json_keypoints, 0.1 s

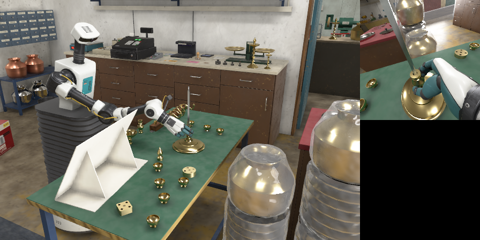R 816 -33 85, 37 63 -68, 86 -51 -1, 30, tips 16 23 124, 24 69 125, 6 67 125, -11 43 56, -22 41 51. Base. Camera 1432 -1378 740, -41 83 -37, 90 44 -1
{"arm": {"points": [772.0, -108.5, 167.4, 794.5, -19.9, 85.7, 837.7, -45.7, 85.1], "thumb": [16.1, 22.9, 124.0], "index": [23.9, 69.3, 125.0], "middle": [6.2, 67.1, 124.9], "ring": [-10.5, 43.2, 55.6], "little": [-21.9, 41.5, 50.9]}, "base": [0.0, 0.0, 0.000]}

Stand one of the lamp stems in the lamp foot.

{"arm": {"points": [772.7, -108.2, 166.7, 801.1, -23.1, 84.9, 832.6, -42.0, 84.5], "thumb": [16.1, 23.7, 124.0], "index": [23.9, 69.2, 125.0], "middle": [6.2, 67.0, 124.8], "ring": [-10.8, 43.5, 55.3], "little": [-21.5, 41.4, 50.9]}}
